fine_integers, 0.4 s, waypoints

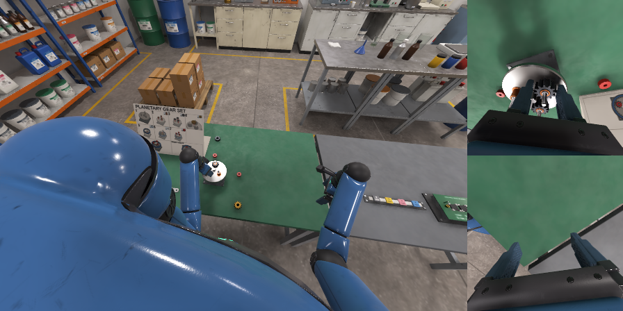R 561 -170 120, 6 6 -100, 100 -2 6, 94. L 379 385 80, 29 -4 -96, 10 99 -1, 44. Base. Camera 92 38 818, 50 31 -81, 53 -85 0
56071,-16986,12005,22432,21939,1323,9400,37950,38476,7969,1448,28385,-299,4398,0,0,0

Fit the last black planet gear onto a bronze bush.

56077,-16969,12003,22434,21939,1321,9400,38212,38601,10011,1213,28453,-167,5998,11,-2,0
